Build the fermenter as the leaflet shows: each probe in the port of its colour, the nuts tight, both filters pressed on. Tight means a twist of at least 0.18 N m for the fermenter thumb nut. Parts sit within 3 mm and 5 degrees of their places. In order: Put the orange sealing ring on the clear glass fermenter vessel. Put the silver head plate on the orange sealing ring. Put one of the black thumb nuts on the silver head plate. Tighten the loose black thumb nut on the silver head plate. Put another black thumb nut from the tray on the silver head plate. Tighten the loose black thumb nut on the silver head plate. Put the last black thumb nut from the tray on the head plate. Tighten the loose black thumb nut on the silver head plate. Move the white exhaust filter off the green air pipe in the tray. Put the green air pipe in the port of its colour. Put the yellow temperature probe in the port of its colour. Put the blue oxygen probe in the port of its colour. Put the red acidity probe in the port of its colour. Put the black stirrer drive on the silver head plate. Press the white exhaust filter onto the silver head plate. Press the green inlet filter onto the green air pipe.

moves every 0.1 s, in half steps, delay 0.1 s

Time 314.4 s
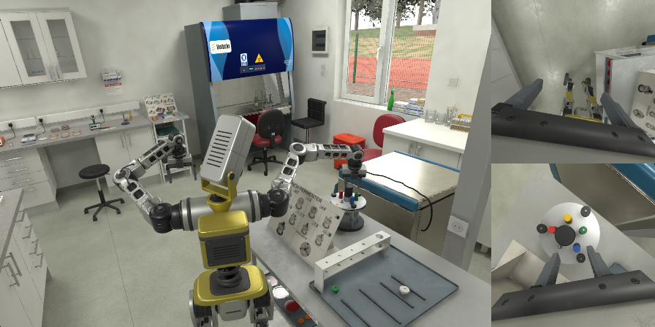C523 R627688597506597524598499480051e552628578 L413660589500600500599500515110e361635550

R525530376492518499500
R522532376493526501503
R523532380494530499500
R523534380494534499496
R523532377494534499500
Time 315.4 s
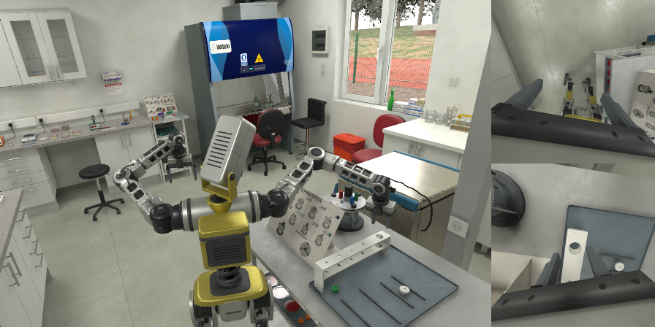C523 R638705531514598510572497430050e573632565 L413660589500600500599500515110e361635550

R511536375500540503500
R508538377500542503500
R505544380501542504500
R503550384501542504500
R505564392501540502500
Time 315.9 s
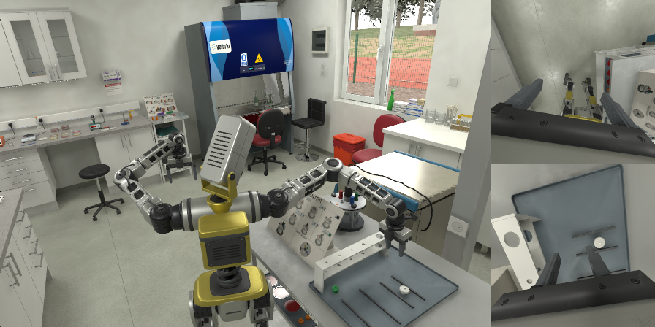C523 R640716498513599505540500409050e588641548 L413660589500600500599500515110e361635550

R508574406500536500500
R512578436500524500500
R513570466500512500500
R510542487
hold
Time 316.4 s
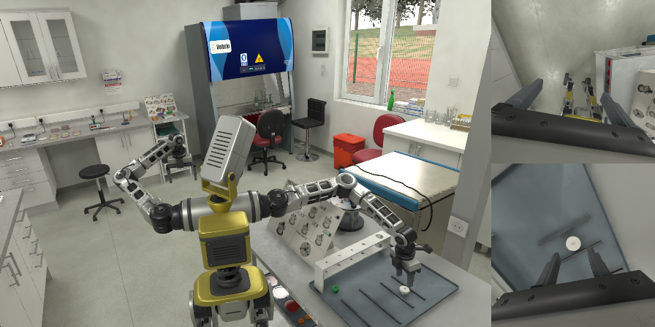C523 R643733483514599503522500403050e594650533 L413660589500600500599500515110e361635550

hold
R500498503
hold
hold
R504522502
R507546505
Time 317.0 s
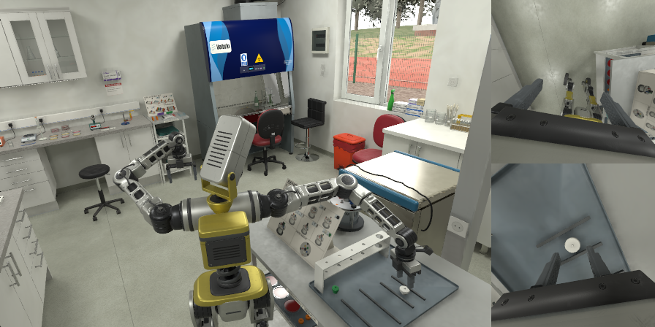C523 R643733483514599503523500403050e594650533 L413660589500600500599500515110e361635550

R507558505
R505552503
R504538502
R503526500
hold
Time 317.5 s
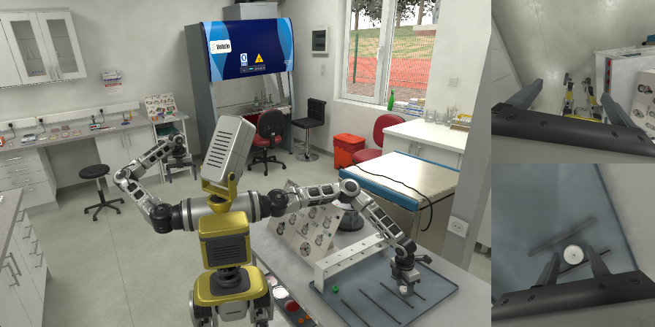C523 R644746484514599503523500403050e596654528 L413660589500600500599500515110e361635550

R501504502
hold
R500500500500500500460
R499500498500500500460
R499500498500500500465
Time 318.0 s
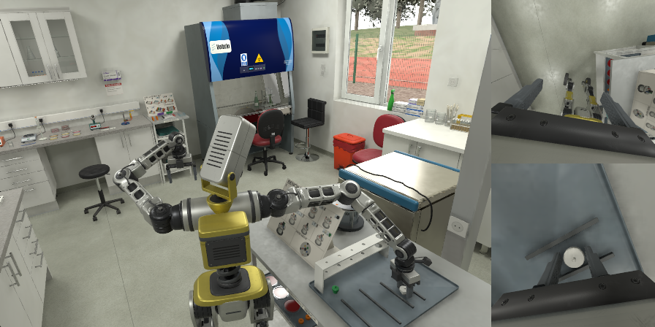C523 R644747484514599503523500403035e596654527 L413660589500600500599500515110e361635550

hold
R500496500
R500488500
R500474500
R500462500
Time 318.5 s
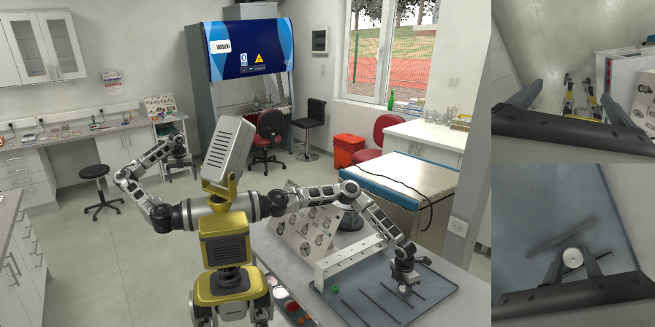C523 R644745484514599503522500403035e595653529 L413660589500600500599500515110e361635550

R500454500
R500450500
R501460502
R501482502
hold
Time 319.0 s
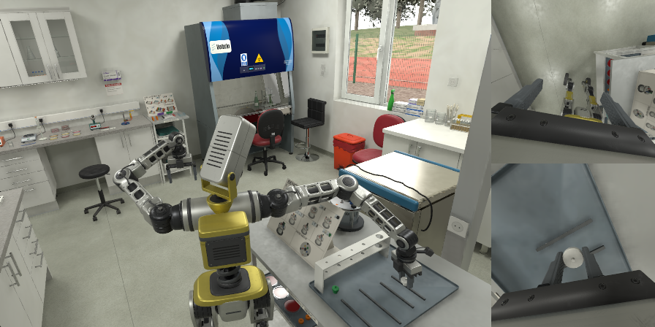C523 R644734484514599503523500403035e594650533 L413660589500600500599500515110e361635550

hold
hold
R494478521
R486454545501498502500
R477434570498496501500
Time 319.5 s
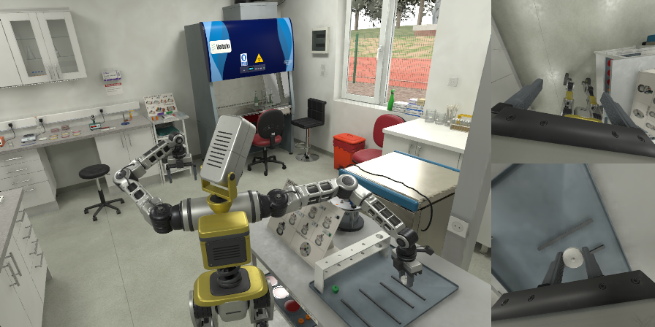C523 R644732487514599503523500403035e593647537 L413659589500600500599500515110e361635550

R472428583498496501500
R472426593500496500500
R470432599501494502500
R469442603500494503500
R465448606498494501500
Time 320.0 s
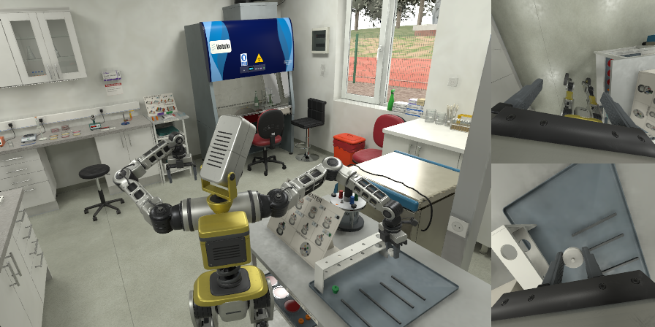C523 R636713510514599503527500404035e579635559 L413660589500600500599500515110e361635550

R467454608500494500500
R466458610500492500500
R468466612501492502500
R467472615501492502500
R469476616500492500500
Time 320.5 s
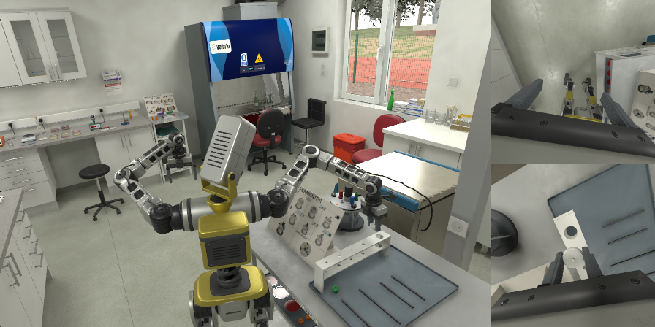C523 R628702539513599504533499406035e559629575 L413660589500600500599500515110e361635550

R470478618500490500500
R471482619501490502500
R471486619501490502500
R474490620500490500500
R478492621500492500500
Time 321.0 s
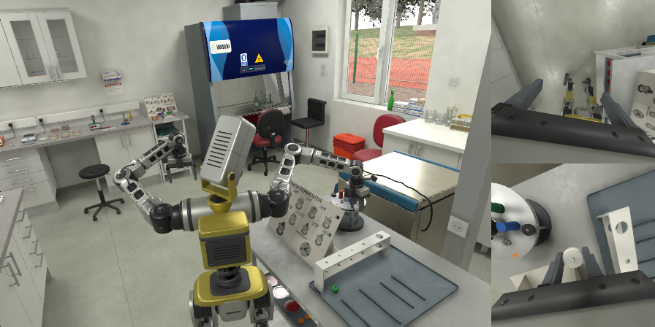C523 R620697571513599505541499409035e542631583 L413660589500600500599500515110e361635550

R481498622502492499500
R482506620503490500500
R489518610503490500500
R495530595
R499540558
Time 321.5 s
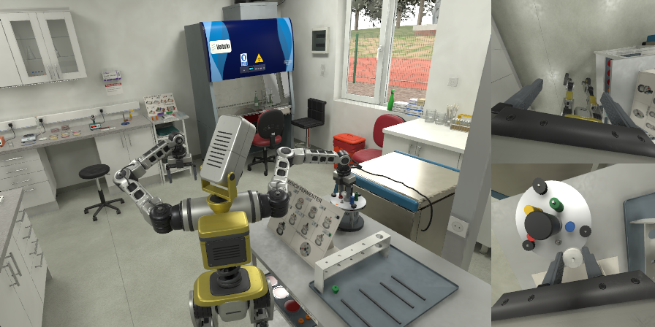C523 R616699602512599506548499412035e538638586 L413660589500600500599500515110e361635550

R501542523502498499500
R501528502
R500512497
hold
hold
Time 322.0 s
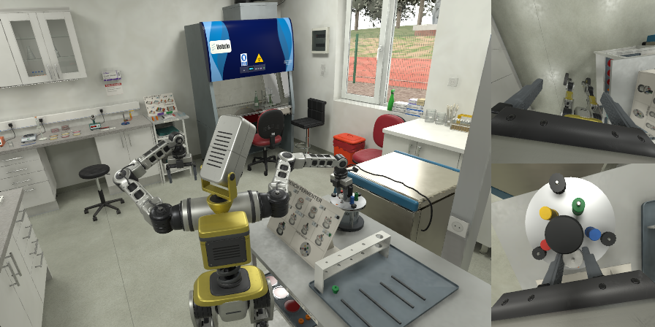C523 R615706607513599507549500413035e539642587 L413660589500600500599500515110e361635550

hold
R502502499
R503506497
R502510499
R500508500
R500504500
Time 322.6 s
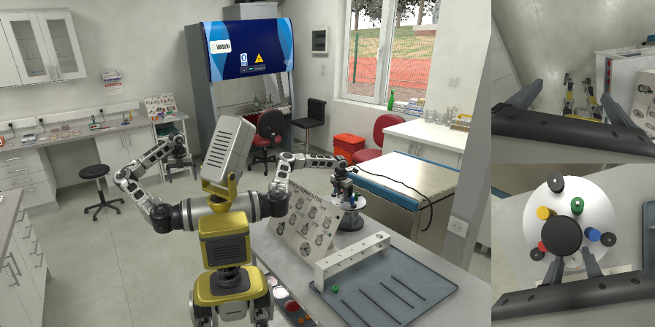C523 R616708606513599507549500413035e539642587 L413660589500600500599500515110e361635550

hold
hold
R499504498
R499506498
R500508497
R500508497
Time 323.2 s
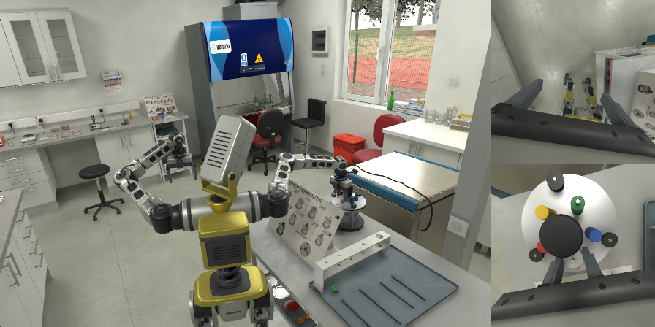C523 R616709606513599507549500413035e539643587 L413660589500600500599500515110e361635550

R500510497
R502510499
hold
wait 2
R500500497
R500496497
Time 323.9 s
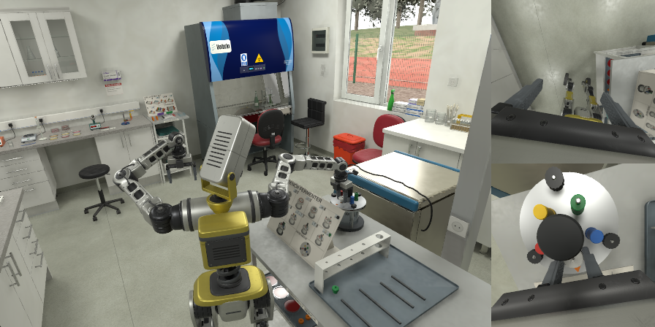C523 R616710607513599507549500413035e539644587 L413660589500600500599500515110e361635550

hold
hold
R500500497
R500502497
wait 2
R500502497500500500514
R500502497500500500511
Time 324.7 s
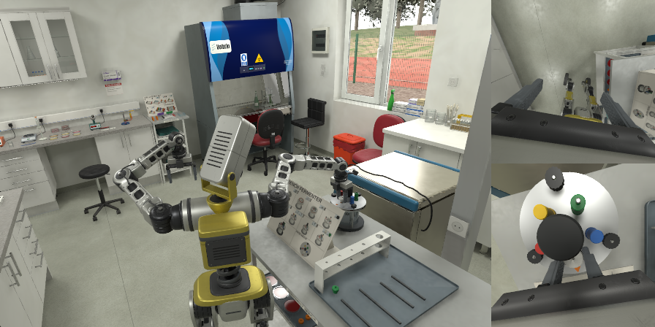C523 R616710607513599507549500413036e539643587 L413660589500600500599500515110e361635550

hold
hold
hold
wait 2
R497470500
R492436494500502500500e491460495
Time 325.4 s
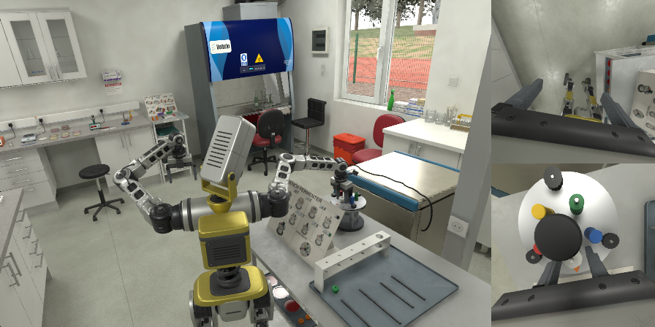C523 R616709606513599507549500413046e539643587 L413660589500600500599500515110e361635550

R492412471500508500500e482444491
R493404444500514500503
R494408420500520500500
R492418405500524500496
R492432395500528500500
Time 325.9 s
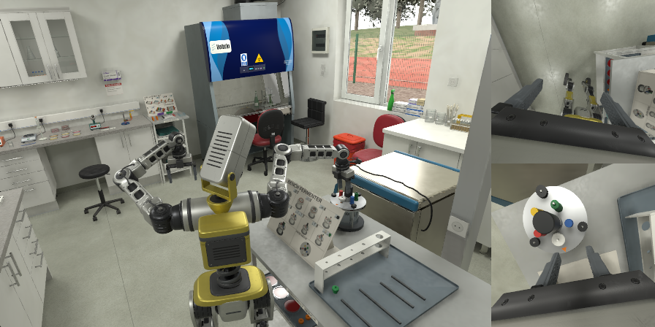C523 R613685590514599506536500407044e534628584 L413660589500600500599500515110e361635550

R493442387501532502500
R493454381501538504500
R492466377502542506500e518466480
R488478375502544509500e528468480
R484488373502546512503e539476478
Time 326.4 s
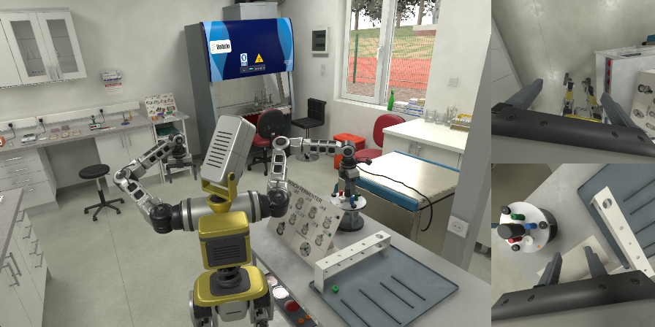C523 R611673559512599504502504400044e536619579 L413660589500600500599500515110e361635550

R482502375503548516500e551484477
R481514379504548517500
R478524381506548516496
R474532384506548516495
R473544388506546516500
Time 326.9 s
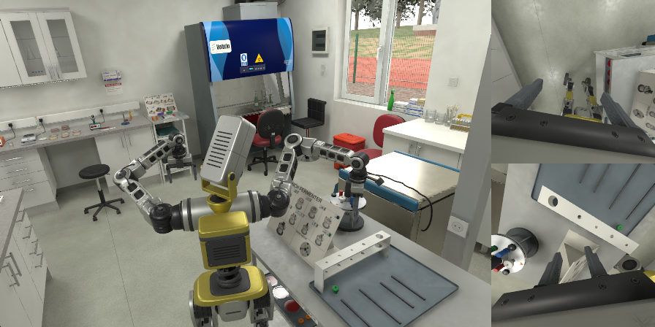C523 R605678527499600506459505409042e552616572 L413660589500600500599500515110e361635550

R471554395506544516500e583506450
R469564399506540516500e582510443
R465572404504538515500
R462580412505536512503
R459588422506532511500
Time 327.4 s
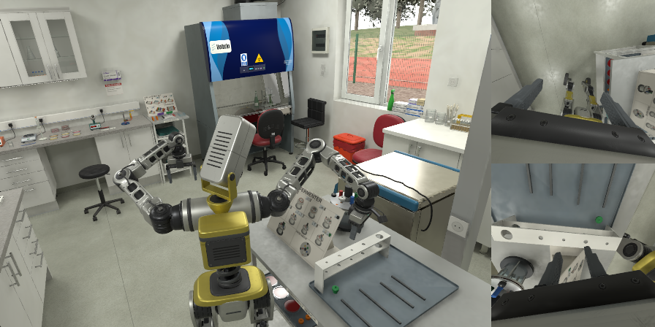C523 R596695501489598515428502431045e574620556 L413660589500600500599500515110e361635550

R455596433505528509496
R453604443504526507500
R452606457504524505500
R453604468504520505500
R458594480503514503500
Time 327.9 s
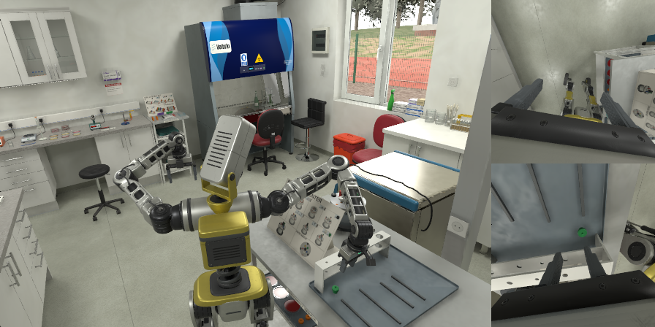C523 R584722487487597523414500449041e590635538 L413660589500600500599500515110e361635550

R467578491501508502500
R480546498
R493516501500500500500
hold
R500498500
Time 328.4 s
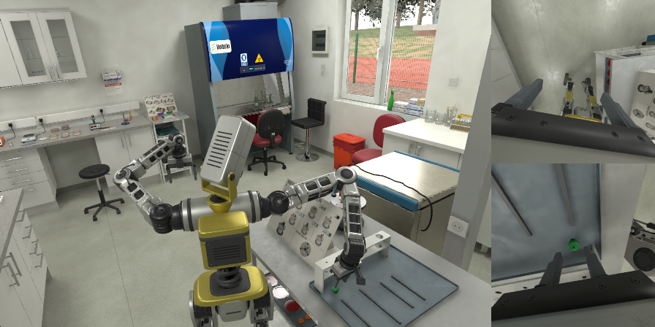C523 R579733486487596524412500452041e593641533 L413660589500600500599500515110e361635550

R500502500
R496522508
R490544516
R488552517
R490548516
R492538512
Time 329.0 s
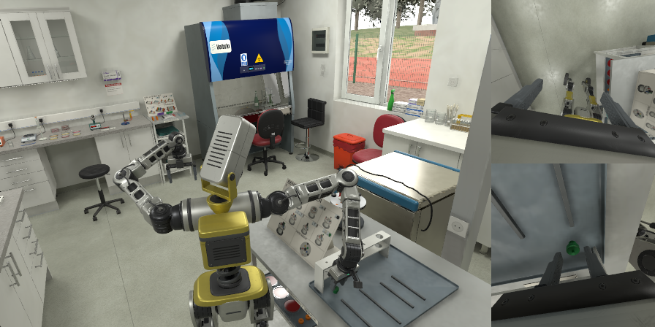C523 R577742489487596524412500452041e594644531 L413660589500600500599500515110e361635550

R496526508
R500514503
hold
hold
R498498501500500500460
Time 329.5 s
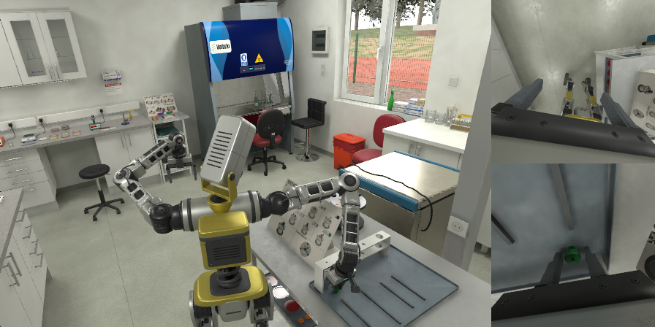C523 R576747490487596524412500452041e595646530 L413660589500600500599500515110e361635550

hold
R500500500
hold
R500498500
R502492499
R503480497
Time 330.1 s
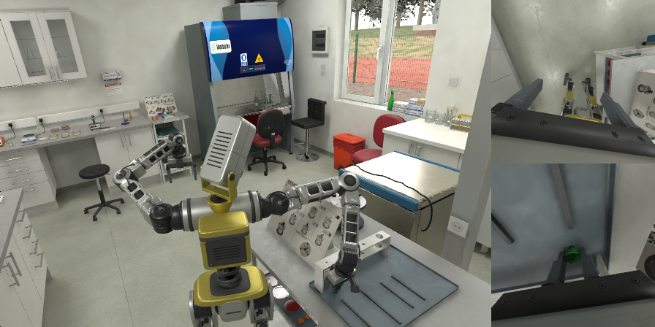C523 R576746490487596524412500452026e595645530 L413660589500600500599500515110e361635550

R503464495
R504452492
R505446491
R505450491
R502470493
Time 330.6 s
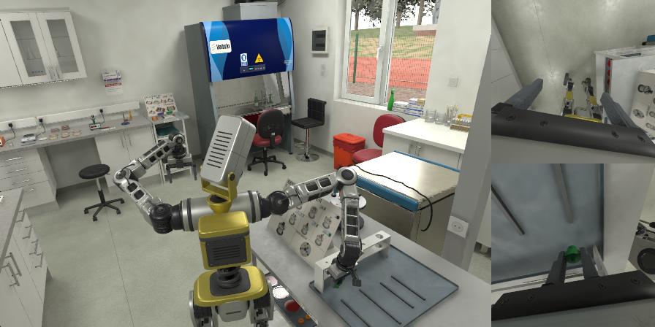C523 R577735489487596524412500452026e593640534 L413660589500600500599500515110e361635550

hold
R500500500
hold
R506498501500498500500
R528484500500488500500
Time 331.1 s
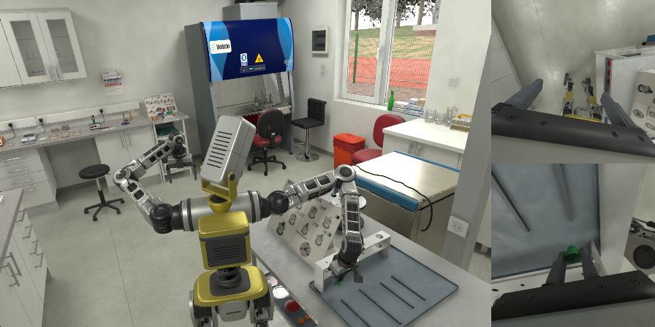C523 R578733488487596524412500452026e593639534 L413660589500600500599500515110e361635550

R555466501500476500500
R580450509500460500500
R590440522502446499500e479460528
R585436534502438499500
R568436542502434499500
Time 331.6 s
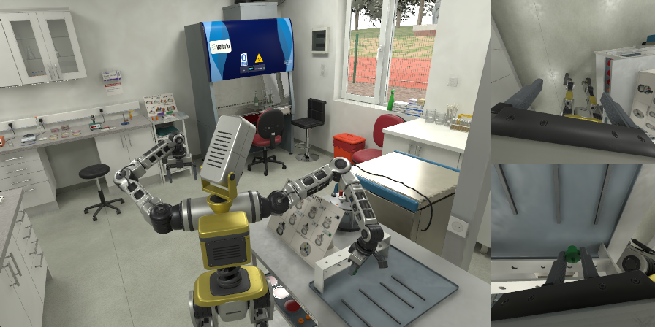C523 R597720492479596518438500422026e588631541 L413660589500600500599500515110e361635550

R553442549502432499500
R544448557502434499500
R538454562503434497500
R532460564503432497500
R525462568502432499500
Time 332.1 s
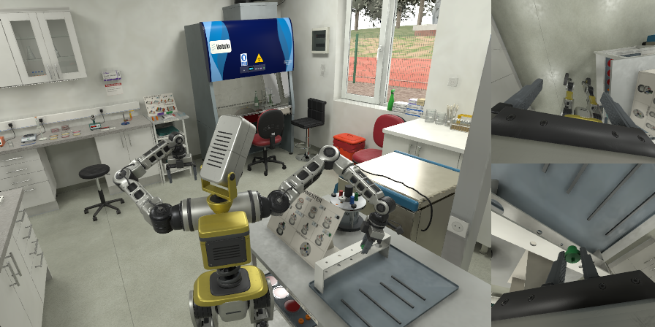C523 R609706507474596504495502400026e578622552 L413660589500600500599500515110e361635550

R522462570502434499500e456468531
R519466570502434499500e454468530
R516470570502434496500e456472528
R514472571502434496500e453478528
R516472573500434497500e455480524
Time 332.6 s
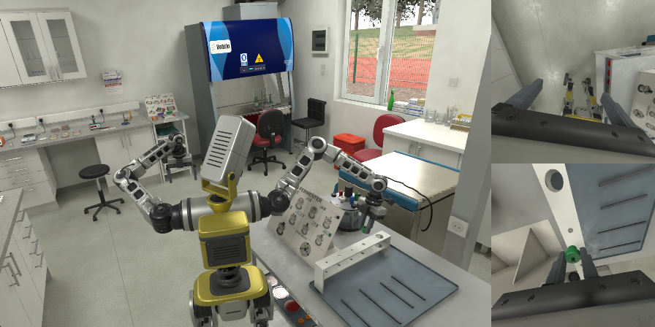C523 R614697526479597489554502416026e566614560 L413660589500600500599500515110e361635550

R517472574500432497500
R518472576500432497500
R517476577500434497500
R517480577500434497500
R515482575500434497500e471488508
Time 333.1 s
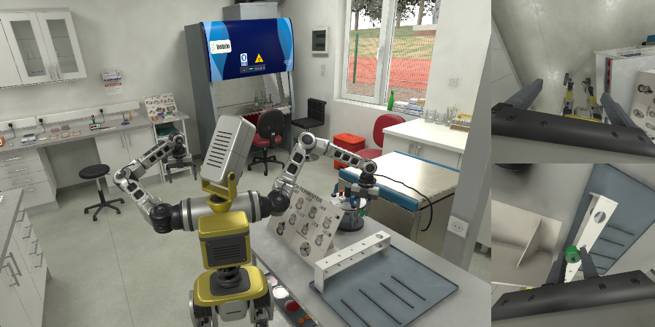C523 R618691546491597479593500464026e556611566 L413660589500600500599500515110e361635550

R514482574499434496500e474488506
R517482577499432496500e478490505
R519482577499432496500
R521484576499434498500
R521488576499434498500
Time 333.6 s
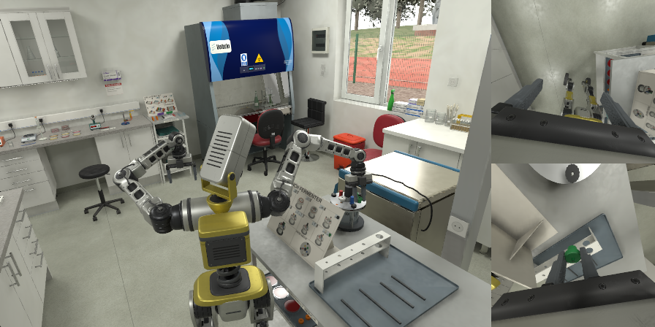C523 R623686566508597477597498525026e551610567 L413660589500600500599500515110e361635550

R522490577499434498500
R524490579497432497500e507502499
R522492577497432497500e513504497
R524494576499434498500e517508496
R525498575499434498500
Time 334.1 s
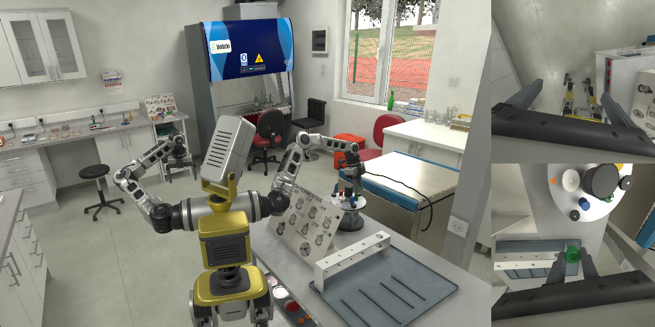C523 R629684587522596485564498577026e554611567 L413660589500600500599500515110e361635550

R527500574499432498500
R527506571499432498500
R526512569497436500500
R522530565498446501500
R517548559500460500500
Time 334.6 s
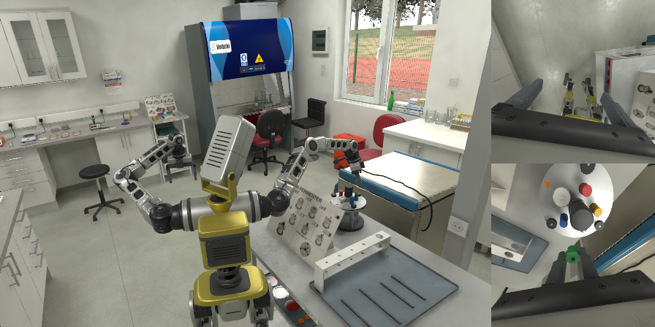C523 R636686606527596497511500599026e562620568 L413660589500600500599500515110e361635550

R506556536500480500500
R499550514500494500500
R497530503
R498512501
hold
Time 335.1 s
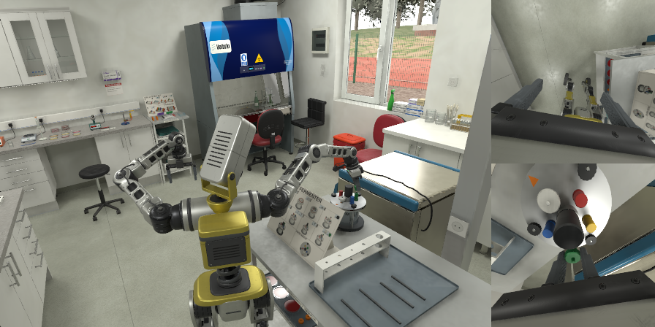C523 R636696611528596500502500600026e564627570 L413660589500600500599500515110e361635550

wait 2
R500502497
R499506496
R500508497
R500508500
R500508500
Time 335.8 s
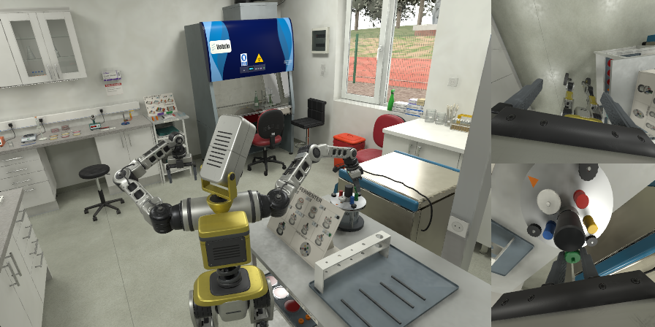C523 R636698610528596499502500600026e564627570 L413660589500600500599500515110e361635550

R500508500
hold
hold
hold
R500504500
